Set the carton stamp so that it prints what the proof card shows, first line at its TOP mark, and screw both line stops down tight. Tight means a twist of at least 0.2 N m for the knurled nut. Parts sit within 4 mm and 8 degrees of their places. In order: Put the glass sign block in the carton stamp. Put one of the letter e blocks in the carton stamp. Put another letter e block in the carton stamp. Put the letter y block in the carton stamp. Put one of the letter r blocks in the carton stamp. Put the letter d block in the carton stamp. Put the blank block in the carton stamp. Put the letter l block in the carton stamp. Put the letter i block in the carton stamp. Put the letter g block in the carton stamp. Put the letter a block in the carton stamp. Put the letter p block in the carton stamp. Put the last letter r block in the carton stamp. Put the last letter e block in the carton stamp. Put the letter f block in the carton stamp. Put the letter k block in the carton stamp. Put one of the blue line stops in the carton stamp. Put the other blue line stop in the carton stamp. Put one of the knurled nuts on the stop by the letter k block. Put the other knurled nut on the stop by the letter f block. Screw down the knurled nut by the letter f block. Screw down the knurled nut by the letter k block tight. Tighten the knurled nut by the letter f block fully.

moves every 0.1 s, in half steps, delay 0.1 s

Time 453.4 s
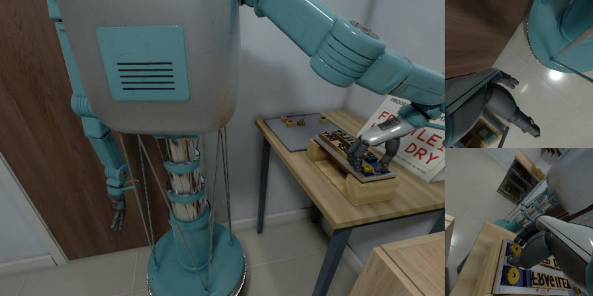C531 R593584373500600500401500515032t515523625i521570626m504571625e554512360 L391674402497557418525421444096t515512623i521394624m504394625e398555421

Rt500506500i500494500m500495500
hold
Ri500494500
R500498500t500505500i500494500m500495500
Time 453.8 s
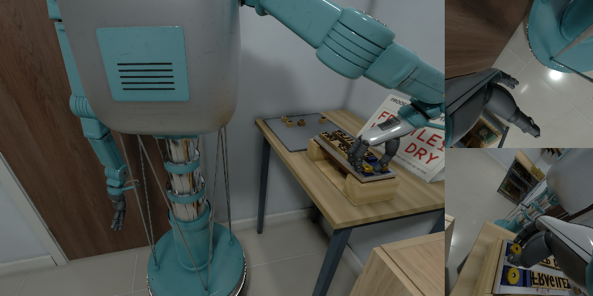C531 R593584373500600500401500515025t515527625i521566626m504567625e556508359 L391674401497557418525421444096t515512623i521394624m504394625e397555420

Rt500500499i500494500m500495500
Ri500499499
Rt500502499i500498499m499500500
Rt501509498i500494498m500499499
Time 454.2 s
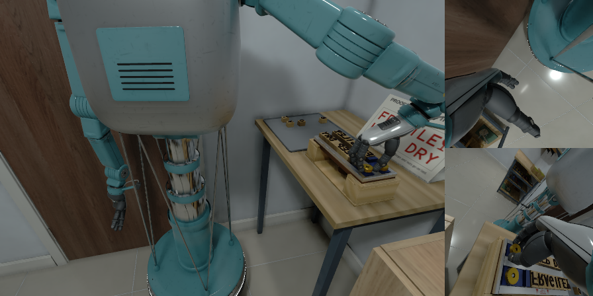C531 R592584373499600500401499515020t515528624i521563626m504563625e556508359 L391674401497557418525421444096t515512623i521394624m504394625e397555420

R502500500500508500500t501515497i500490498m500498499
R500500500500520500500t501513497m501497498
R498500500500538500500i499490497m500496498
R499500502500554500500
